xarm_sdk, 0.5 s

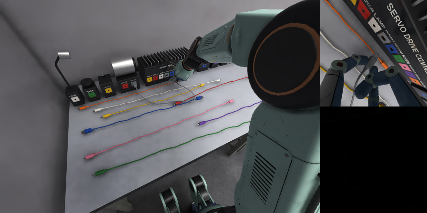R 590 -103 60, 57 5 -82, 36 -91 19, 19, tips 0 -20 145, -18 -10 96, -11 7 147. Base. Camera 89 181 466, 62 -24 -75, -37 -93 0
arm.set_servo_cartesian([590.3, -103.5, 60.1, 167.2, -32.5, 28.4])
arm.set_gripper_position(116)
arm.move_thumb(0.0, -19.7, 145.3)
arm.move_index(-17.9, -10.0, 95.5)
arm.move_middle(-11.1, 6.7, 146.8)
base.move(0.0, 0.0, 0.0)

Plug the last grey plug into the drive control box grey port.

arm.set_servo_cartesian([610.2, -87.2, 57.5, 167.6, -32.9, 30.2])
arm.set_gripper_position(105)
arm.move_thumb(0.0, -18.8, 144.7)
arm.move_index(-17.8, -9.9, 95.6)
arm.move_middle(-9.6, 5.0, 146.2)
